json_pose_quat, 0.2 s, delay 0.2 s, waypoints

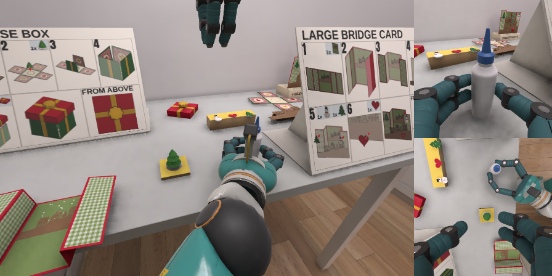R 432 -261 256, 0 0 -100, -93 38 0, 41, tips 0 -30 145, 12 28 146, -12 28 147. L 360 -321 45, 53 -82 -20, -84 -55 0, 25, tips 0 22 145, 12 -20 146, -12 -21 146. Base. Head -38 32. Camera 179 -55 263, 67 -52 -53, -61 -79 0
{"right": {"position": [0.432, -0.261, 0.256], "rotation": [0.001, 0.558, -0.830, 0.001], "gripper": 0.041, "thumb": [0.000, -0.030, 0.145], "index": [0.012, 0.028, 0.146], "middle": [-0.012, 0.028, 0.147]}, "left": {"position": [0.360, -0.321, 0.045], "rotation": [0.301, 0.683, -0.370, 0.554], "gripper": 0.025, "thumb": [0.000, 0.022, 0.145], "index": [0.012, -0.020, 0.146], "middle": [-0.012, -0.021, 0.146]}, "base": [0.000, 0.000, 0.000], "head": [-0.661, 0.559]}

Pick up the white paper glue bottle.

{"right": {"rotation": [0.000, 0.558, -0.830, 0.002], "gripper": 0.040, "index": [0.012, 0.029, 0.146], "middle": [-0.012, 0.029, 0.146]}, "left": {"position": [0.360, -0.320, 0.056], "gripper": 0.010, "thumb": [0.000, 0.016, 0.144], "index": [0.012, -0.015, 0.145], "middle": [-0.012, -0.018, 0.146]}}
